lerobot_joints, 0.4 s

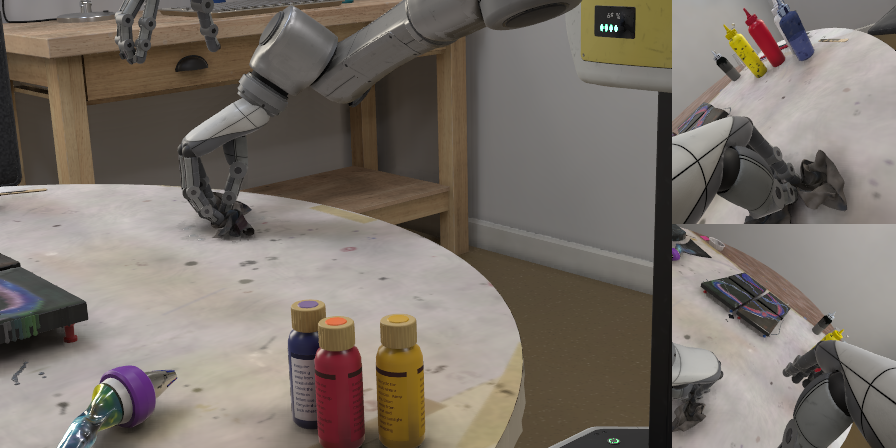R joints 19 88 -5 129 70 -74 47, 548 -439 213, 0 0 -100, 100 0 0, 104, tips 9 -10 133, 25 112 135, 7 113 135, -11 113 131. L joints 91 -2 -95 77 50 -58 86, 581 -314 17, 0 0 -100, -87 50 -1, 0, tips 17 -43 134, 26 -55 136, 5 -53 136, -11 -52 131. Torso joints 590. Camera 1280 833 357, -59 -76 -26, -78 62 -5
{"right_j1.pos": 18.8, "right_j2.pos": 87.9, "right_j3.pos": -5.5, "right_j4.pos": 128.8, "right_j5.pos": 70.4, "right_j6.pos": -74.2, "right_j7.pos": 46.7, "right_grip.pos": 100, "right_thumb_x.pos": 8.8, "right_thumb_y.pos": -9.9, "right_thumb_z.pos": 133.1, "right_index_x.pos": 24.9, "right_index_y.pos": 112.2, "right_index_z.pos": 134.9, "right_middle_x.pos": 6.5, "right_middle_y.pos": 112.7, "right_middle_z.pos": 135.4, "right_ring_x.pos": -11.4, "right_ring_y.pos": 113.1, "right_ring_z.pos": 131.4, "left_j1.pos": 91.4, "left_j2.pos": -1.6, "left_j3.pos": -95.4, "left_j4.pos": 77.0, "left_j5.pos": 49.6, "left_j6.pos": -58.0, "left_j7.pos": 85.9, "left_grip.pos": 0, "left_thumb_x.pos": 17.3, "left_thumb_y.pos": -42.9, "left_thumb_z.pos": 134.3, "left_index_x.pos": 26.3, "left_index_y.pos": -55.5, "left_index_z.pos": 136.2, "left_middle_x.pos": 5.2, "left_middle_y.pos": -53.0, "left_middle_z.pos": 135.8, "left_ring_x.pos": -10.9, "left_ring_y.pos": -51.8, "left_ring_z.pos": 131.4, "t1.pos": 589.9}

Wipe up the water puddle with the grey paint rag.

{"right_j1.pos": 18.8, "right_j2.pos": 87.9, "right_j3.pos": -5.5, "right_j4.pos": 128.8, "right_j5.pos": 70.4, "right_j6.pos": -74.3, "right_j7.pos": 46.7, "right_grip.pos": 100, "right_thumb_x.pos": 8.8, "right_thumb_y.pos": -9.9, "right_thumb_z.pos": 133.1, "right_index_x.pos": 24.9, "right_index_y.pos": 112.2, "right_index_z.pos": 134.9, "right_middle_x.pos": 6.5, "right_middle_y.pos": 112.7, "right_middle_z.pos": 135.4, "right_ring_x.pos": -11.4, "right_ring_y.pos": 113.0, "right_ring_z.pos": 131.4, "left_j1.pos": 90.9, "left_j2.pos": 0.4, "left_j3.pos": -95.3, "left_j4.pos": 82.4, "left_j5.pos": 47.6, "left_j6.pos": -60.4, "left_j7.pos": 88.8, "left_grip.pos": 0, "left_thumb_x.pos": 20.1, "left_thumb_y.pos": -69.2, "left_thumb_z.pos": 122.6, "left_index_x.pos": 20.8, "left_index_y.pos": -38.5, "left_index_z.pos": 128.9, "left_middle_x.pos": 5.4, "left_middle_y.pos": -43.6, "left_middle_z.pos": 130.8, "left_ring_x.pos": -10.9, "left_ring_y.pos": -51.7, "left_ring_z.pos": 131.4, "t1.pos": 589.9}
